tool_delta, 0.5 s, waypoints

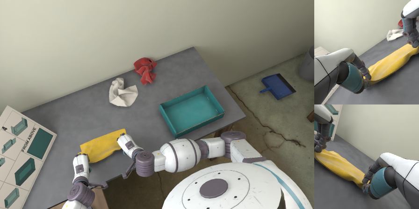R -213 1229 501, -22 92 33, -49 -39 78, 0, tips 22 51 151, 30 70 154, 6 69 154. L -397 1229 410, -14 92 37, 33 40 -86, 0, tips 22 -53 152, 31 -68 154, 6 -65 152. Base. Camera 2007, -3 85 52, 100 4 0

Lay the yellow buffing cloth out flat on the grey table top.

R501487504497500500501t502520492i499486494m501494497 L502514504503500500501t503480492i499516493m500505498 B500500500
